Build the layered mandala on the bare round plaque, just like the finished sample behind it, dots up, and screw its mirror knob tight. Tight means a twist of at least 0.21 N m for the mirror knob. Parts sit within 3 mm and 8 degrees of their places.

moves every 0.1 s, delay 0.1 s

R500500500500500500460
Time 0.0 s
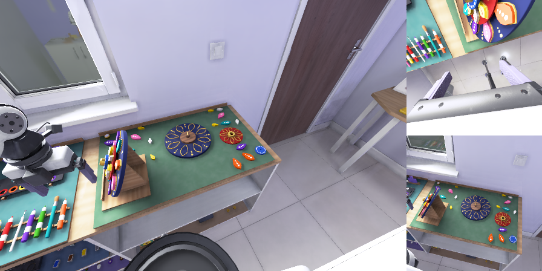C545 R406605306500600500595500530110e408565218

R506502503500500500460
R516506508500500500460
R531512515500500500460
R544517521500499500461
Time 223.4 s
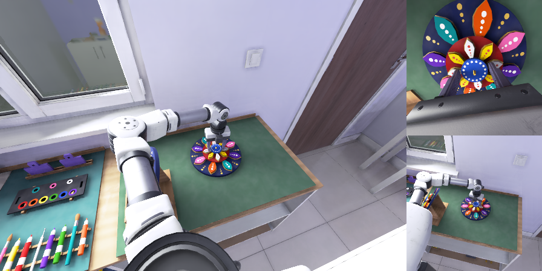C545 R515657383500600500599500515065e448575327

R500479500
R501479499
R500486500
R500494500
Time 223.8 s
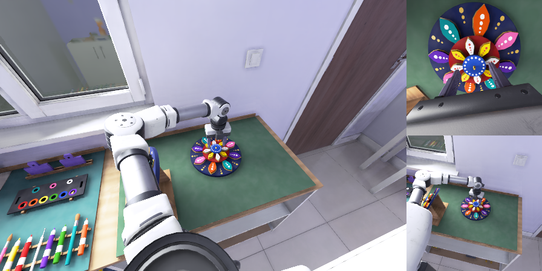C545 R515650383500600500599500515065e447572327

hold
hold
hold
B499503500
B495510501
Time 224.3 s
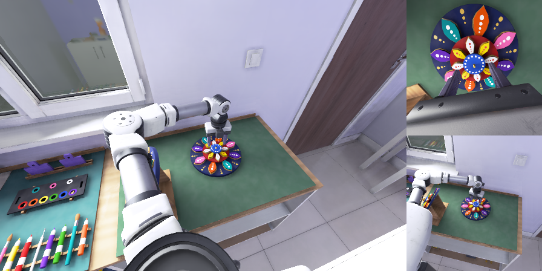C545 R515649383500600500599500516065e447571327

B489520501
B484529502
B482533502
B483532502
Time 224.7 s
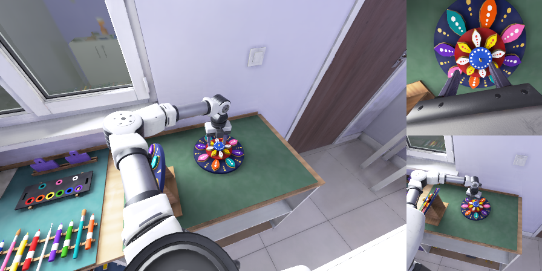C545 R515649383500600500599500515065e447571326

B486526501
B491517501
hold
hold
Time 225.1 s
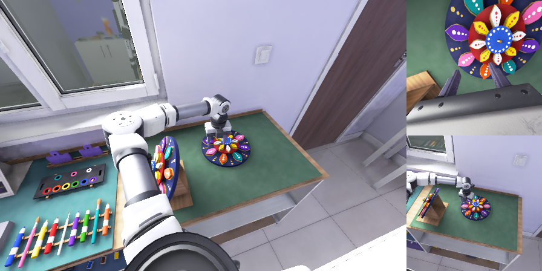C545 R515649384500600500599500516065e448571327

hold
hold
hold
hold
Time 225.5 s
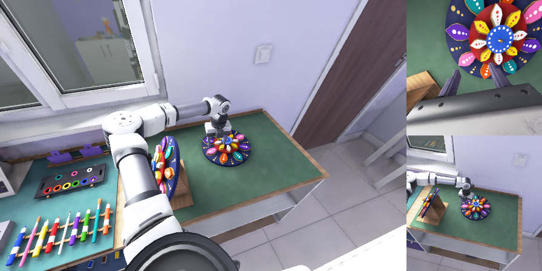C545 R515649383500600500599500515065e447571326

hold
hold
R498489500
R493478502500500500478
